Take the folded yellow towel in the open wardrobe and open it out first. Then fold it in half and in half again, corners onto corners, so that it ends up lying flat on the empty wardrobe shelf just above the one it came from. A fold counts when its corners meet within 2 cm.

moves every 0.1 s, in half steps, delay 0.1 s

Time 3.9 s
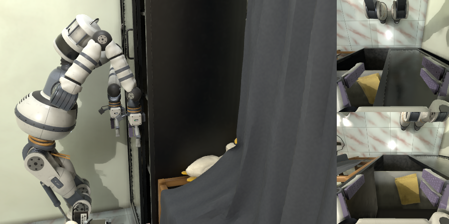C518 R458662639500600500475500597120e425545644 L427672696500600500475500597120e421571748

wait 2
R496504500499500503500
R488508499498498505500e509504496
R481514498497496508500e513506489
R477518498495496512500e518508487
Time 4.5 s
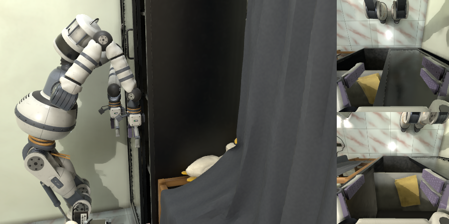C518 R456663639498600499475500597120e426545644 L427672696500600500475500597120e421571748

R471522496494494514500e523512484
R469522496493494517500e527514482
R467526492491492518500e532518479
R470528493490490516500e533522477
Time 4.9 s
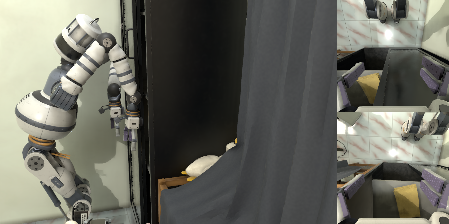C518 R450667638488599494471502596120e430547641 L427672696500600500475500597120e421571748

R473530491489488514500e536526473
R480532492489488510500e538530472
R490532494491488504500e538532470
R496536497493488499500e538534468
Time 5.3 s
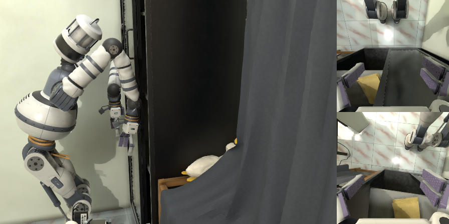C518 R446673636480597486463506593120e437552636 L427672696500600500475500597120e421571748

R505538502496488496500e537536466
R516536510497490490500e536538464
R527536518502492486500e533538463
R533536526508494480500e530540465
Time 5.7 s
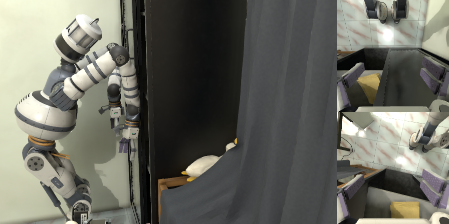C518 R447680638485597482456510589120e445560629 L427672696500600500475500597120e421571748

R537536533513496478500e526542467
R540530540517500476500e521536467
R541526547520502477500e520536468
R542518548520502477500e516532470
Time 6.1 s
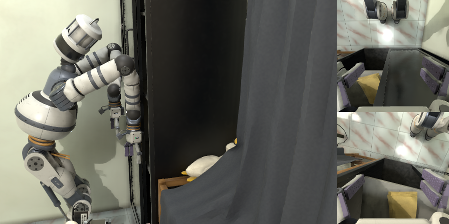C518 R455687644499599490456509589120e451568622 L427672696500600500475500597120e421571748

R539514547522504478500e513534473
R536510545523506479500e511528472
R531506540522506482500e508522476
R529502535520504486500e506520477
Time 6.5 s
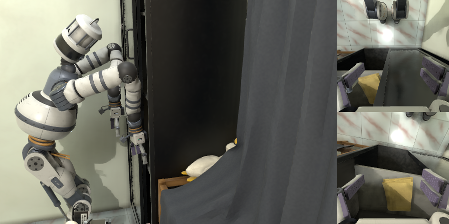C518 R462690654513599504460502592120e453575617 L427672696500600500475500597120e421571748

R521500530515502490500
R515500521512502492500
R510498511508502494500
hold
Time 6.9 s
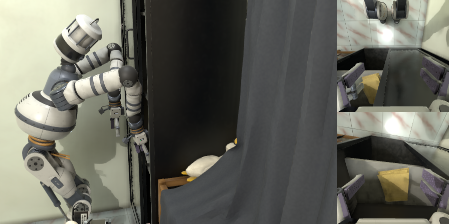C518 R466690659519597513462496592120e455578614 L427672696500600500475500597120e421571748

hold
hold
R521522523503498496478
R540546545506496490460
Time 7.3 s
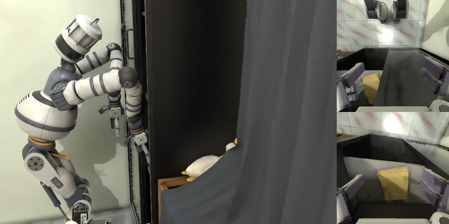C518 R467691660520597514462495592120e455579613 L427672696500600500475500597120e421571748

R552558559509494487460
R552556559511492486460
R552556559511492486460
R549554554511494486460
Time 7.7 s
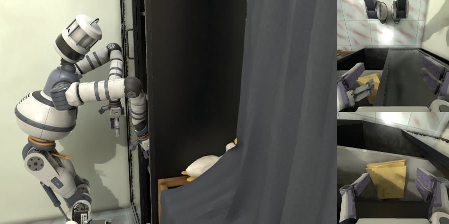C518 R476702671527594520458493590090e458591619 L427672696500600500475500597120e421571748

R533534535508496489476
R513512513
hold
hold
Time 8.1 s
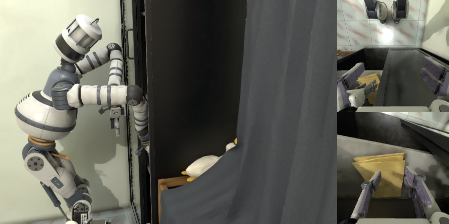C518 R482708677532592524455492589055e458601622 L427672696500600500475500597120e421571748

hold
hold
hold
R514522511501498502500
R528542520
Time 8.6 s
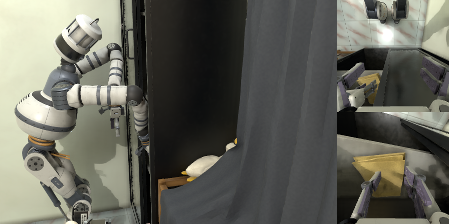C518 R482708677532592525455491589054e458601622 L427672696500600500475500597120e421571748

R530548521500498500500
R523540515500498500500
R515532508e494524528
R510528506
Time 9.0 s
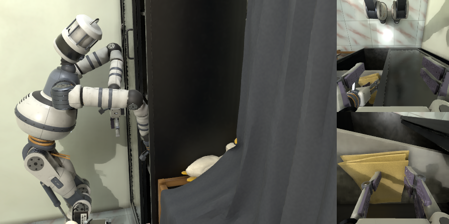C518 R487717681530592526454491588054e458608629 L427672696500600500475500597120e421571748

R505524502
R504522500
hold
hold
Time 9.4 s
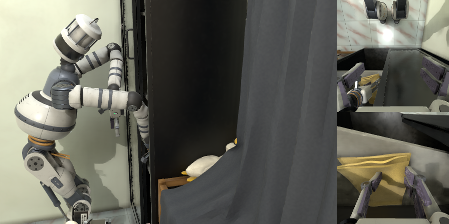C518 R488720681531592525454491588054e457610632 L426672696500600500475500597120e421571748

hold
hold
R498514501502500499490
R498514501503500496490
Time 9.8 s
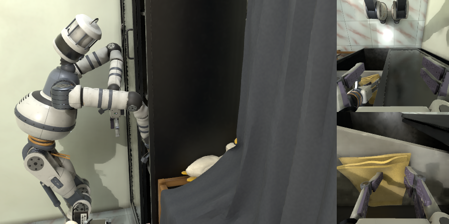C518 R489720681531592525454491588054e457610632 L426672696500600500475500597120e421571748

R498516501504500496490
R498516501504500496500
R498516501504500494500
R497518499504500494490
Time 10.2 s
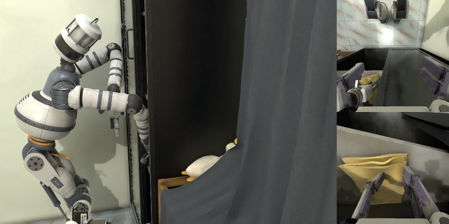C518 R488719681534590527454491588046e457612628 L426672696500600500475500597120e421571748

R499518498504498494490
R498520496502498495490
R500522496502500495490
R500522496503500496490
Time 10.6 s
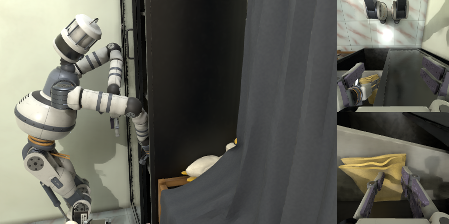C518 R488719681538588529453491588039e457615625 L426672696500600500475500597120e421571748

R500522496501500497500
R502522495499500498490
R504522494497500499490
R504522491497500499490
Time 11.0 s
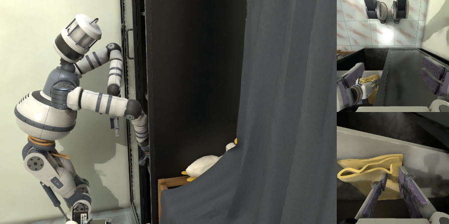C518 R487719682539586531452490587024e457617622 L426672696500600500475500597120e421571748

R504522491497500499490
R502522490496500500490
R504522489496502500491
R503522492496502500494
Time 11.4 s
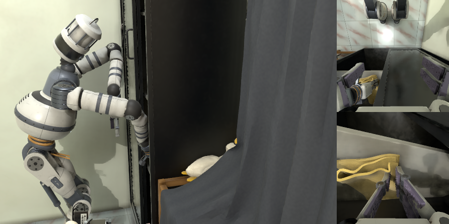C518 R488719682539586532452489587010e457617622 L426672696500600500475500597120e421571748

R504522489495502498495
hold
hold
R503522492496500500500
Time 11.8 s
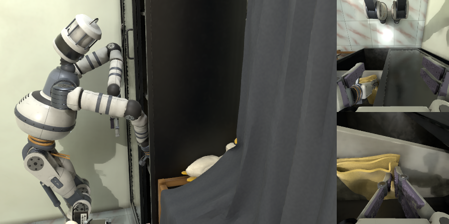C518 R488719682540586532452490587005e457617622 L426672696500600500475500597120e421571748

R503522492496500500490
hold
R499510489494502501500
R492492484491502504500
R485474483488502508500
R481458485489502510500
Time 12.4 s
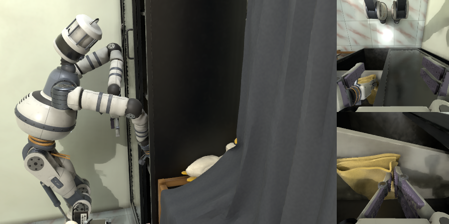C518 R487718680538588529453492588004e457615622 L427672696500600500475500597120e421571748

R482450487489502510500
R482452487489502510500
R485462487491502509500e501444515
R490480494e500466513
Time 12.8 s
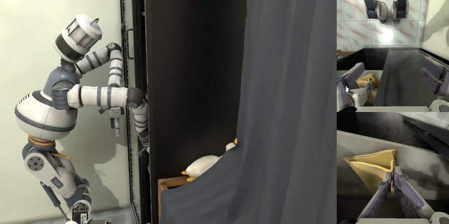C518 R483708677534591523455495589004e458604623 L427672696500600500475500597120e421571748

hold
hold
hold
hold
hold
